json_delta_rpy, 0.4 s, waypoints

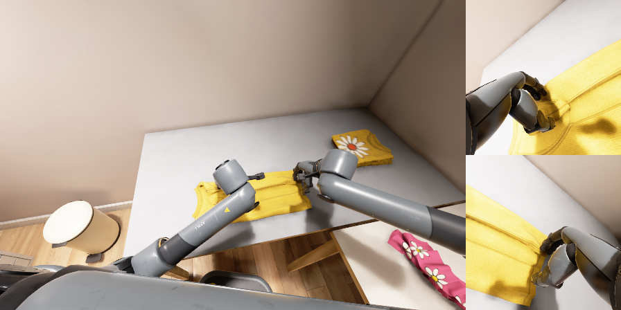R 478 -212 826, -20 -4 -98, 97 15 -20, 52, tips 17 13 123, 27 81 125, 6 81 125, -16 81 121. L 428 51 814, -18 -9 -98, -89 -41 20, 51, tips 17 -13 124, 27 -81 125, 6 -81 125, -16 -81 121. Base. Camera 126 8 1407, 62 7 -78, 11 -99 0

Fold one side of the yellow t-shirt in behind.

{"right": {"position": {"x": -7.4, "y": -1.1, "z": 35.8}, "rotation": {"roll": 1.0, "pitch": -5.7, "yaw": -0.1}, "thumb": {"thumb_x": 0.1, "thumb_y": -0.2, "thumb_z": 0.0}, "index": {"index_x": -0.2, "index_y": 0.6, "index_z": -0.1}, "ring": {"ring_x": 0.2, "ring_y": -0.7, "ring_z": 0.0}}, "left": {"position": {"x": 22.2, "y": 10.8, "z": -0.4}, "rotation": {"roll": -0.3, "pitch": 0.3, "yaw": -0.3}, "thumb": {"thumb_x": 0.0, "thumb_y": -0.9, "thumb_z": 0.0}, "index": {"index_x": -0.1, "index_y": 0.0, "index_z": 0.0}, "ring": {"ring_x": 0.0, "ring_y": 0.9, "ring_z": 0.0}}}
